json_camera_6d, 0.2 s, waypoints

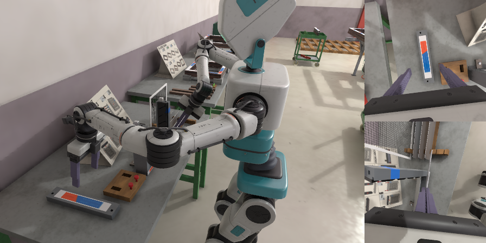R -26 27 1267, -49 68 54, 82 58 1, 1. L -350 190 897, -21 83 51, 30 -44 85, 95. Base. Camera 772, 2 -88 -47
{"right": {"position": [-0.026, 0.027, 1.267], "rotation": [0.311, -0.447, 0.839, 0.816, 0.578, 0.005], "gripper": 0.001}, "left": {"position": [-0.350, 0.190, 0.897], "rotation": [-0.929, -0.334, 0.160, 0.304, -0.440, 0.845], "gripper": 0.095}, "base": [0.000, 0.000, 0.000]}

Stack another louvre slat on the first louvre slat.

{"right": {"position": [-0.038, 0.037, 1.240], "rotation": [0.311, -0.446, 0.839, 0.747, 0.661, 0.075], "gripper": 0.000}, "left": {"position": [-0.350, 0.190, 0.897], "rotation": [-0.929, -0.333, 0.160, 0.304, -0.441, 0.845], "gripper": 0.095}, "base": [0.000, 0.000, 0.000]}
